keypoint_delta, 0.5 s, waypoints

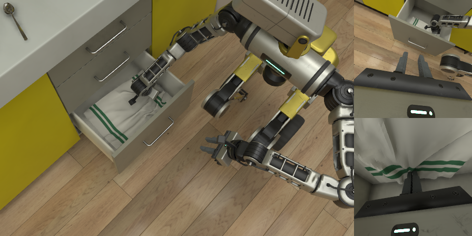R -14 1588 818, 27 89 38, -82 0 57, 2. L 182 1205 417, -61 70 37, 52 0 86, 28. Camera 1765, 6 92 39, 100 -6 0

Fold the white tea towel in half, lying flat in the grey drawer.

R484494511500500498500500499 L500500500
